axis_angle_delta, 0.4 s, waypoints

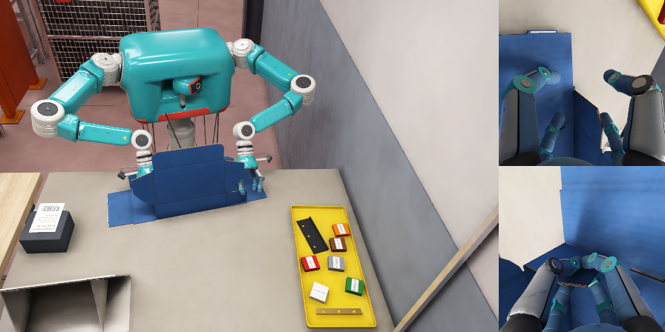R 497 -197 39, 57 2 -82, -56 73 -38, 0, tips 0 -6 123, 7 0 122, 0 8 123, -7 0 122. L 553 133 46, 65 -10 -75, 58 70 41, 72, tips 0 43 124, 42 0 123, 0 -42 123, -42 0 123. Base. Camera 1394 -240 1061, -66 29 -70, 34 94 7

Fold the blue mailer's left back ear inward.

right position: 0.1 -0.2 -1.6; rotation: -0.06 1.00 -0.03 1.7; thumb: 0.0 2.6 -2.0; index: -3.3 0.0 -3.0; middle: 0.0 -3.5 -3.3; ring: 3.4 0.0 -3.0
left position: -4.7 -2.5 -0.6; rotation: -0.53 0.81 -0.24 15.0; gripper: 7.2; index: 0.0 0.0 0.0; middle: 0.0 0.0 0.0
base: 0.0 0.0 0.0
